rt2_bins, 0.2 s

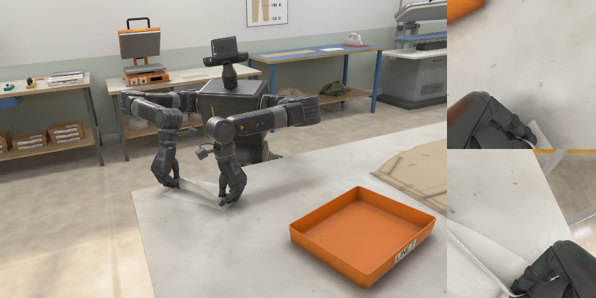R 572 2 871, -33 10 -94, 93 -12 -34, 0, tips 15 43 124, 23 50 126, 6 47 126, -13 47 122, -28 49 109. L 609 190 871, -6 -47 -88, -12 -87 47, 0, tips 16 -47 125, 25 -54 127, 4 -51 126, -13 -47 121, -28 -48 109. Camera 1380 584 1407, -83 -41 -39, -42 91 -6

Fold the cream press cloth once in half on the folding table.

0 128 128 123 128 128 128 255 128 128 128 128 128 128 128 128 128 128 128 128 128 128 128 128 129 129 128 128 128 255 128 128 128 128 128 128 128 128 128 128 128 128 128 128 128
